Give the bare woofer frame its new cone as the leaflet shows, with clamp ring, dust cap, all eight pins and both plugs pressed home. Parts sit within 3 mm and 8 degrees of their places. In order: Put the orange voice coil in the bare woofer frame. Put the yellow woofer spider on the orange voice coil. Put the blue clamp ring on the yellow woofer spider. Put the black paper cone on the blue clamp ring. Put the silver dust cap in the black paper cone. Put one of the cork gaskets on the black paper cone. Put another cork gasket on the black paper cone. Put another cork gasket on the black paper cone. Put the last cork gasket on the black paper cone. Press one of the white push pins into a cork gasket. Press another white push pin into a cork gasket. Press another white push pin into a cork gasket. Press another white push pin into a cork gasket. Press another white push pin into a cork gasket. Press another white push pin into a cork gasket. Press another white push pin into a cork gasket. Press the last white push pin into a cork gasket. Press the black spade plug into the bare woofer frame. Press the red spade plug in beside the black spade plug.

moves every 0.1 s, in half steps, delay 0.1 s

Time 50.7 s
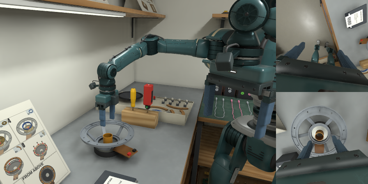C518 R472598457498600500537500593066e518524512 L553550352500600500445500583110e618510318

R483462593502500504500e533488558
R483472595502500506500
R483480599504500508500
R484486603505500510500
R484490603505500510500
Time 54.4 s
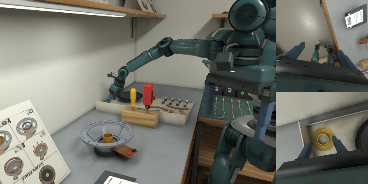C518 R462619572461591516537500593066e544529544 L553550352500600500445500583110e618510318

R498510500
R500510500
R498510500
R498510502
R500510502500502500500
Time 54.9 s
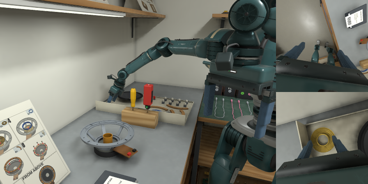C518 R461622572461591516537500593066e541529542 L553550352500600500445500583110e618510318

R500510502
R500508500
R500504500
R500502500
hold
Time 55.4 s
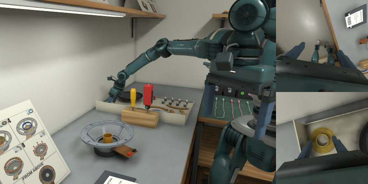C518 R462624572461591516538500593066e539530540 L553550352500600500445500583110e618510318

hold
hold
R498502500500498502500
R498506500
R500506500e502508500
R500506500
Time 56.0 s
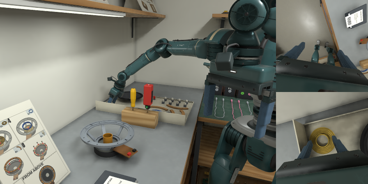C518 R461625572460590516537500593066e539530540 L553550352500600500445500583110e618510318

R502508500
R498508498
R498506498
R500506500
hold
